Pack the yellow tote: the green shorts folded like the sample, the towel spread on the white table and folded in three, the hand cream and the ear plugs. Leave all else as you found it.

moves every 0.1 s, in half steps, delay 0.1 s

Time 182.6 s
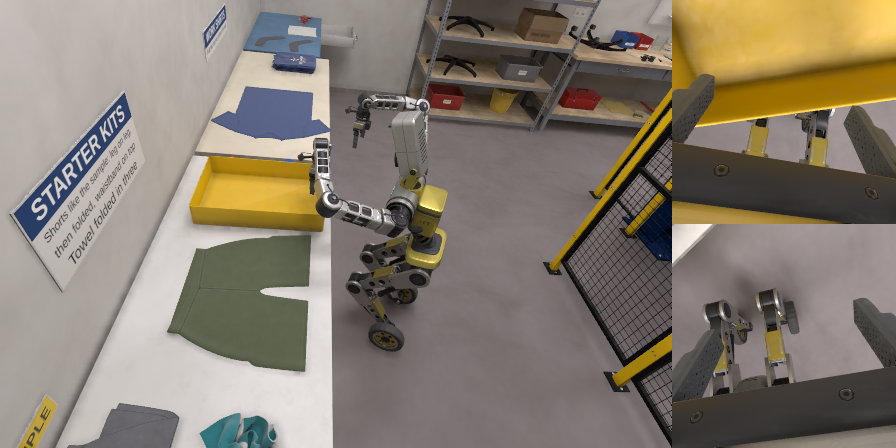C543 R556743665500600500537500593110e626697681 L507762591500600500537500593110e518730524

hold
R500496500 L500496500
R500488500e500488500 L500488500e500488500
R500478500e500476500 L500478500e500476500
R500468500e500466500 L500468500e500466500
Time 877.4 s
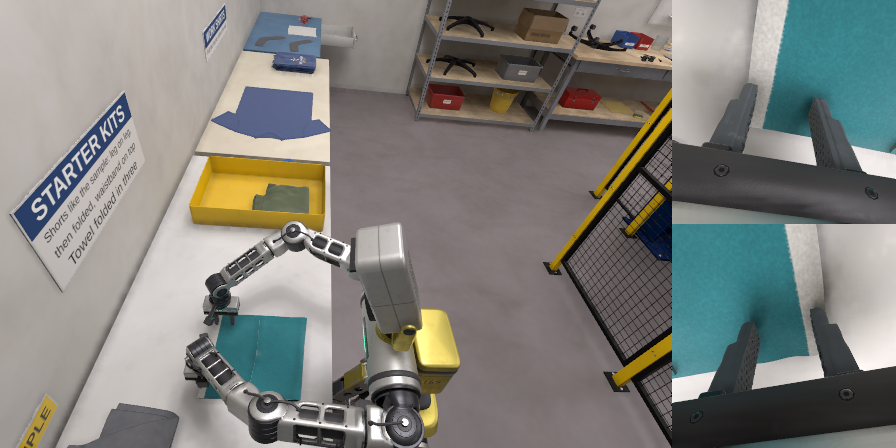C543 R433797429500600500400500498044e490717465 L433797374500600500600500502045e485723328

hold
R500502500
R500504500 L500504500
R500508500 L500508500
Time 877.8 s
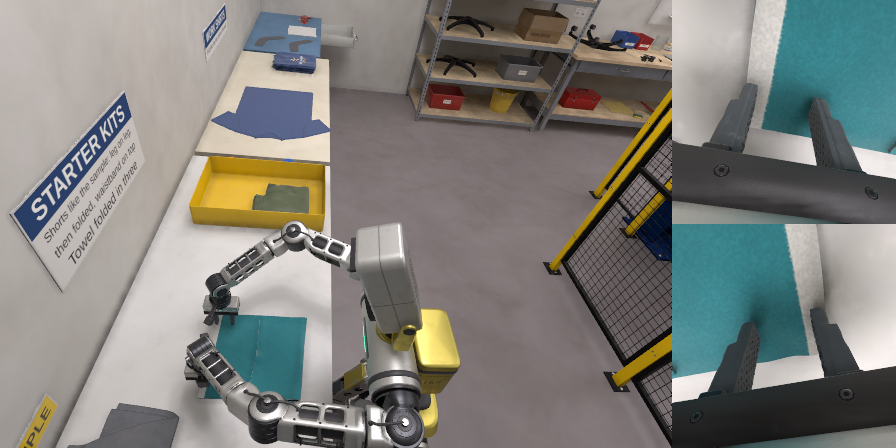C543 R433797429500600500400500498044e490717465 L434797374500600500600500502045e485723328

R500510500 L500510500
R500510500 L500510500
R500508500 L500510500
R500510500500500500492 L500512500500500500492
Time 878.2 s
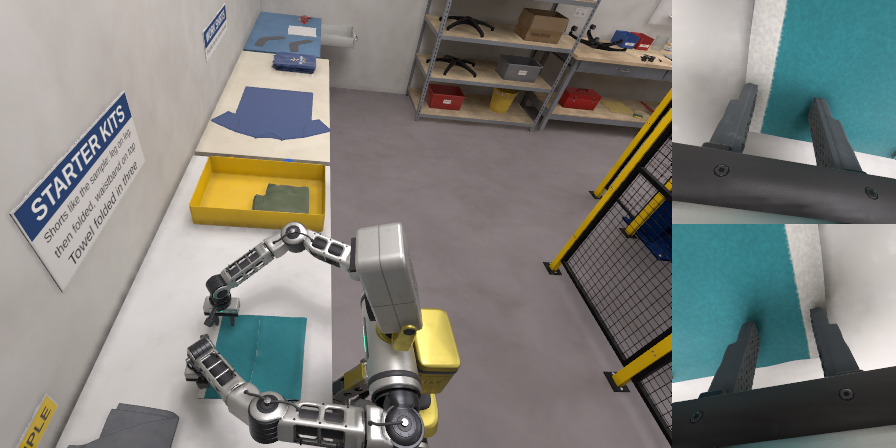C543 R433799429500600500400500498044e490718465 L434799374500600500600500502045e485724328

R500512500 L500514500
R500512500 L500516500500500500492
L500514500
R500512500500500500494 L500514500498500499493
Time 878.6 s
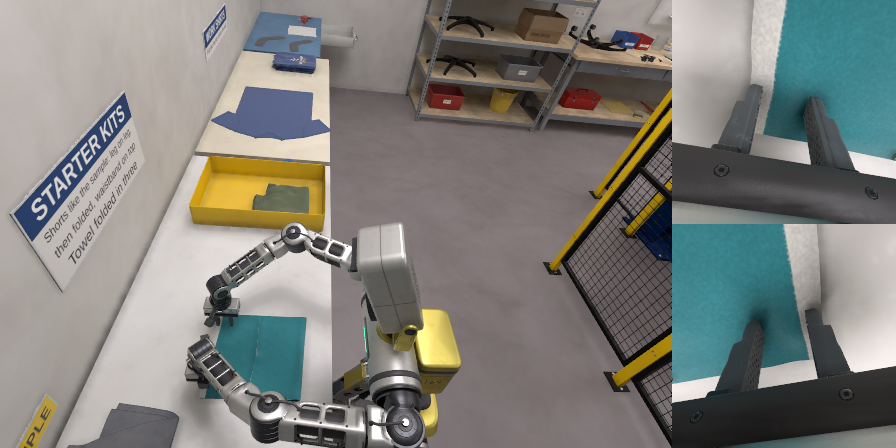C543 R433799429500600500400500498036e490719465 L434799374499600500600501502037e485724328

hold
L501512498
hold
R502512501499500497493 L500512500500500500494
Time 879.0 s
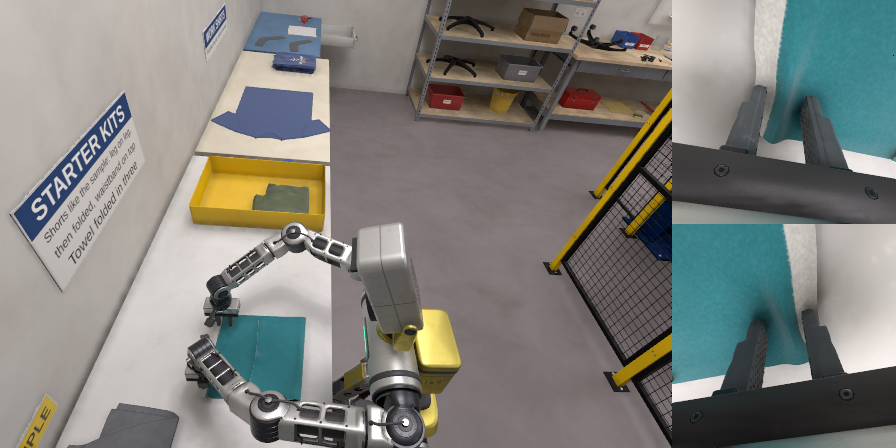C543 R433799429499600501400499498030e490719465 L434799375499600499600501502030e485724329

hold
R502512501501500498494 L499512497501500498493
hold
R502512501500500500493 L499512497498500499493
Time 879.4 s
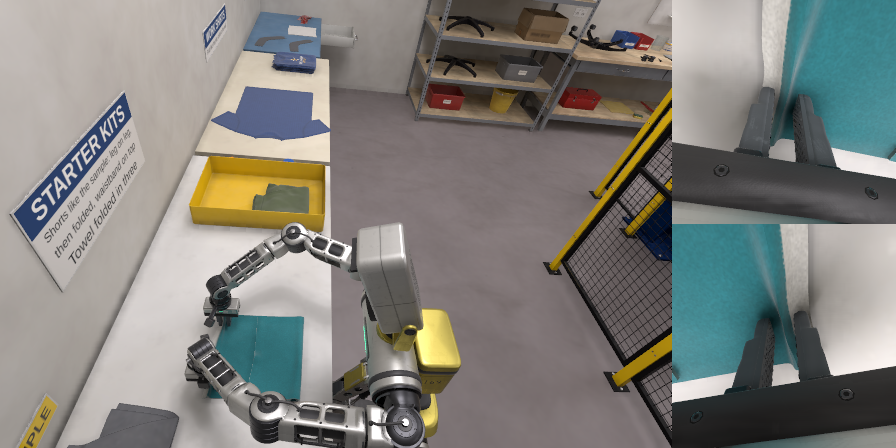C543 R433799429500600501400500498018e490719465 L434799375500600500600500502018e485725328

hold
R502512501499500497495 L501514498498500499496
hold
hold
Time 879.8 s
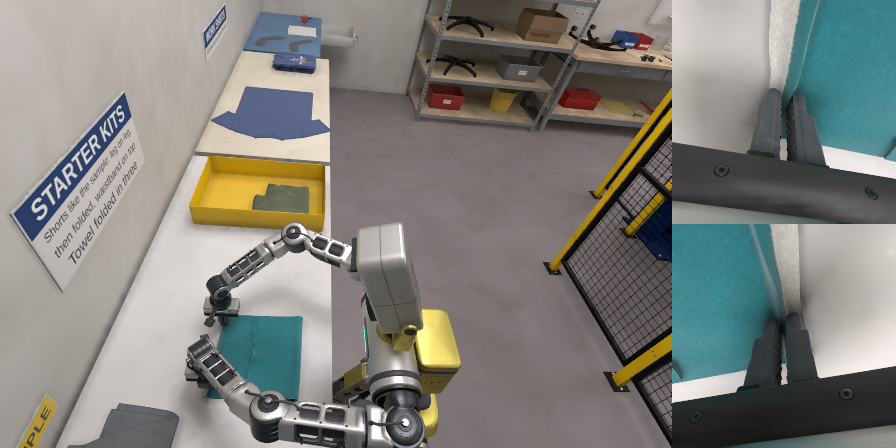C543 R433799429500600500400500498006e490719465 L434799375500600500600500502007e485725329

R502514501
hold
hold
R502512501
hold
hold
hold
R502514501
hold
hold
R502512501
hold
hold
R502514501
hold
hold
R502512501
hold
R502514501
hold
hold
R502512501
hold
R502514501
hold
hold
hold
hold
R502512501
hold
R502514501
hold
hold
hold
hold
hold
hold
hold
R502512501
hold
R502514501
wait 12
R504500500 L503500499
R508488502 L505488499
R511476502 L507476500501502498500
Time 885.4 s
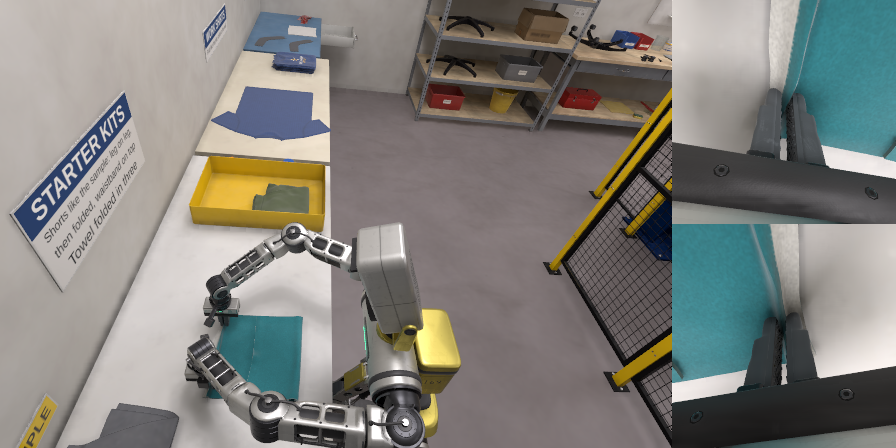C543 R433798429500600500400500498006e491718466 L434798374500600499600500502006e485724328

R512466500 L512466500
R513462498 L514464499500500500500
R516464500 L514462499
R521462501499500502500 L519460500
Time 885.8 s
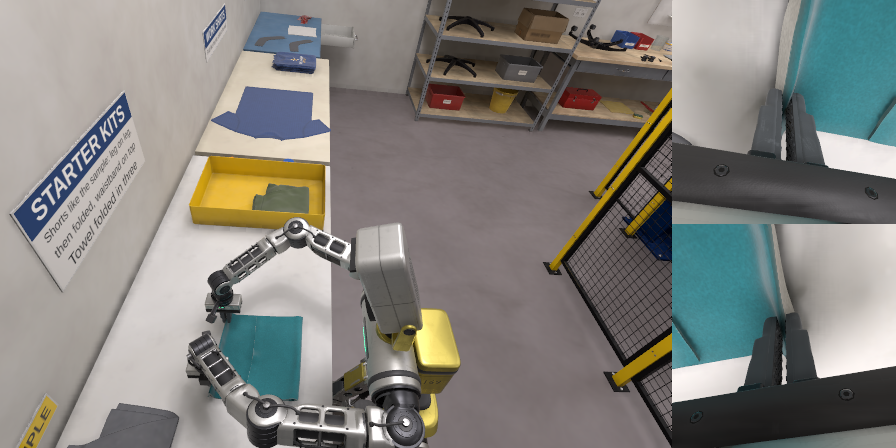C543 R436791429500600500400500498006e493714469 L436791375500600500600500502006e485719323

R525460501 L526460500501500503500
R531460500501500503500 L532462498500500504500e500464469
R533464499500500504500e522472525 L533464499500500504500e501464472
R536468499500500504500 L535466500500500504500e503466476
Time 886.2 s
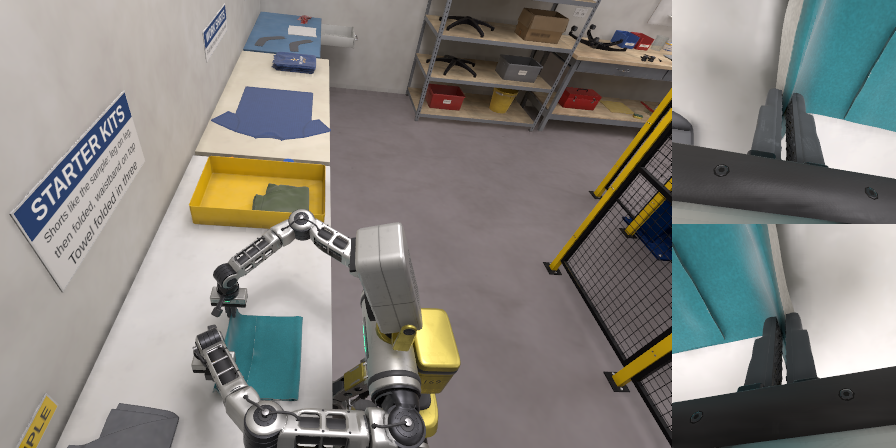C543 R442783430498600500400498498006e497709475 L442783374498600500600502502006e485711317

R538468500500500504500 L538468500500500504500e505470473
R542470500501498505500 L542472500501500505500e505472473
R545474499500500507500 L545476499501500505500e507472474
R545484499500500507500 L545482499500500507500e506474483
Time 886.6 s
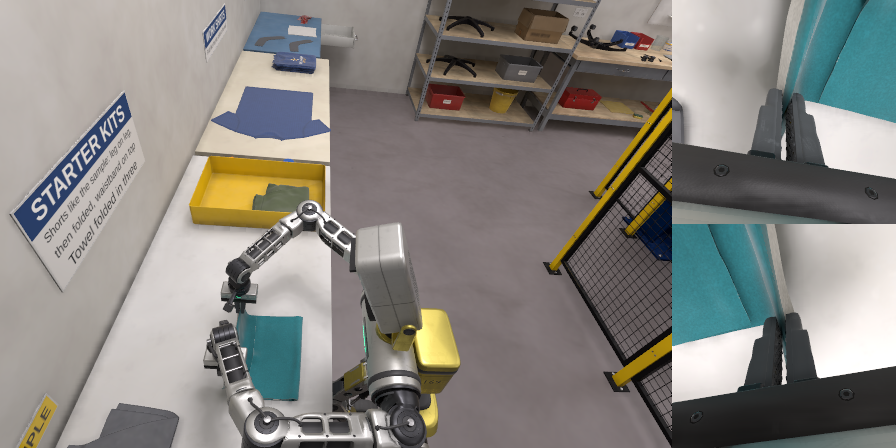C543 R450776430493600500400493498006e503705482 L450776375493600500600507502006e486705311

R542492500500500507500 L544492501499500506500e507476485
R539498501500500507500 L540498499500500507500e505482489
R539500501499500509500 L540500499500500507500e505488484
R538500500499500509500 L538500500500500507500e504492490
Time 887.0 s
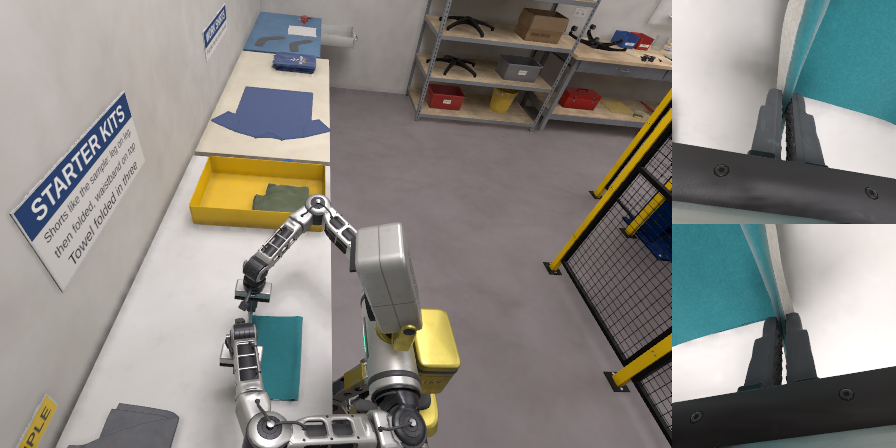C543 R459774430487599500401487498006e509704487 L460774375487599500599513502006e487701308

R536500499500500507500 L535500500500500507495e504488493
R533502499500500507500 L532500501500500507500
R528502501500500507500 L528500501499500506500
R516500500 L516500500500500504500
